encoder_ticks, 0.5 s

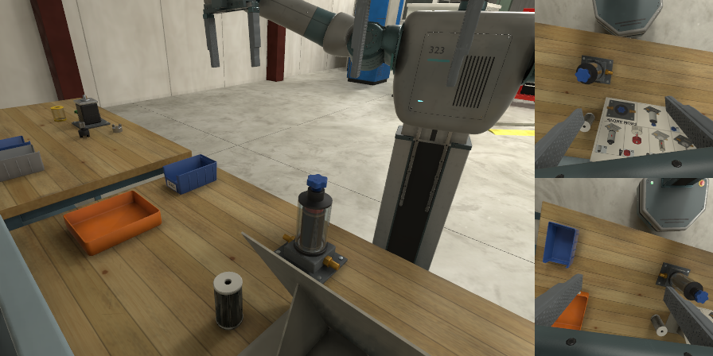R joints 28 109 -6 115 -60 98 -147, 359 -525 429, 4 10 -99, 17 98 11, 128. L joints 107 -1 -72 78 -76 110 -97, 547 -108 462, 0 0 -100, 0 100 0, 128. Torso joints 709. Base. Camera 1091 -75 536, -80 -38 -46, -44 90 2
2369,3293,1977,3361,1370,3166,377,128,3268,2040,1225,2930,1183,3300,949,128,709,0,0,2048

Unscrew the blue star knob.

2550,3252,1801,3363,1359,3180,381,128,3268,2040,1225,2930,1183,3300,948,128,708,0,0,2048
